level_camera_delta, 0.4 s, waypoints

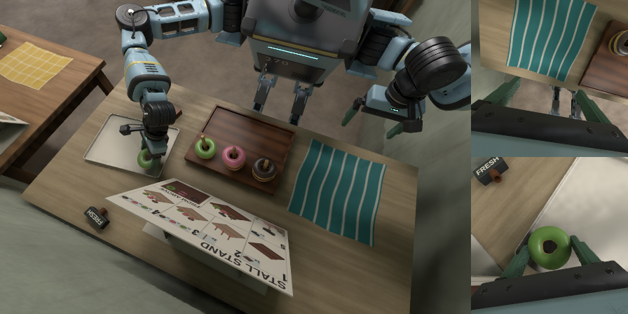R -305 679 315, -43 87 -25, -50 0 87, 80. L 363 484 315, 0 100 0, -94 0 34, 110. Base. Camera 1509, 0 91 42, 100 0 0

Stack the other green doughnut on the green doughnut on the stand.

R514423507500494501499 L500500500
